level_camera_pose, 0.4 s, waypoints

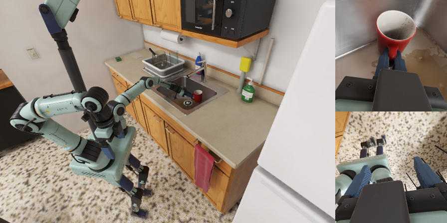R -255 505 435, 0 100 0, -15 0 -99, 94. L 143 896 1319, 86 51 -5, -6 0 -100, 14. Camera 1706, -6 63 78, 100 10 0
R436626359500600500485500401094 L536724580586551495494500400014

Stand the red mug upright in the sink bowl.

L536726580586551495494501400000
